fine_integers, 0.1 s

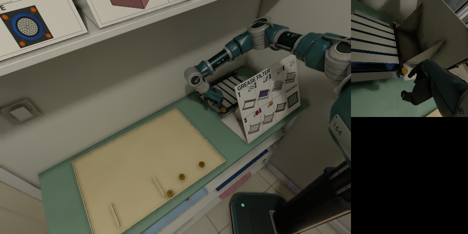R 363 -402 947, 0 0 -100, -100 1 0, 24, tips 15 19 124, 15 74 125, 6 43 74, -10 40 66, -21 39 60. Base. Camera 479 274 1649, 8 -65 -76, -100 -4 -7
36281,-40155,94726,22133,-22280,-28,2438,1543,1938,12420,1533,7436,12529,642,4317,7431,-971,4047,6586,-2123,3903,5961,0,0,0

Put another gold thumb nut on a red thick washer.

38132,-39360,94703,23757,-20495,-2,2452,1551,1913,12422,1572,7372,12506,642,4319,7442,-974,4005,6522,-2065,3911,5912,-5,-4,-2
